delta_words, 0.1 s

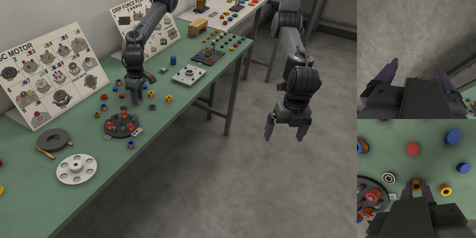R -158 767 1016, 0 100 0, 39 0 92, 27. L 354 642 674, 0 100 0, -100 0 0, 94. Base. Camera 788, 2 65 76, 100 -3 0

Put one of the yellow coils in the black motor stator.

R left 1 tipaway 0 close 8 L right 0 B500500500
